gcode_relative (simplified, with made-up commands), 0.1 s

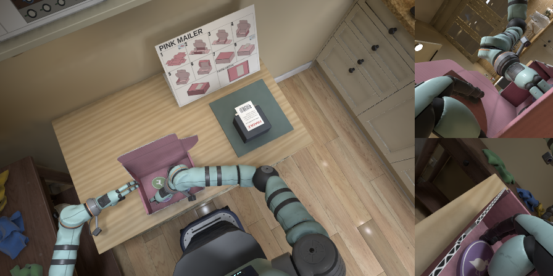R 380 80 885, 0 2 -100, -2 100 2, 66, tips 13 0 105, 18 75 107, 3 83 105. L 447 181 978, 9 -61 -79, -11 78 -62, 81, tips 12 10 103, 18 -89 104, 3 -90 105. Base. Camera 262 -54 1940, 24 -12 -96, -45 -89 0

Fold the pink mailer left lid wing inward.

T1 G91 G1 X0.0 Y0.0 Z0.0 A0.0 B0.0 C0.0 S51.5
T2 G91 G1 X0.9 Y-1.6 Z-0.1 A0.0 B0.0 C0.0 S80.2
